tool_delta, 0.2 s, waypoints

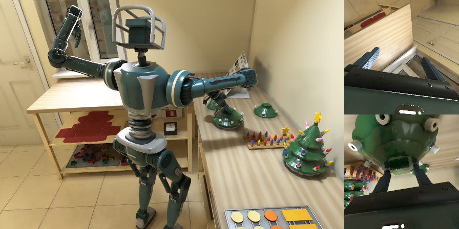R 325 725 1270, 64 76 4, -6 0 100, 59. L -663 297 1490, -51 77 39, -66 -64 40, 110. Base. Camera 835, -2 51 86, 100 5 0

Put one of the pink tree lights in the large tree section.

R488499487 L500500500 B500500500
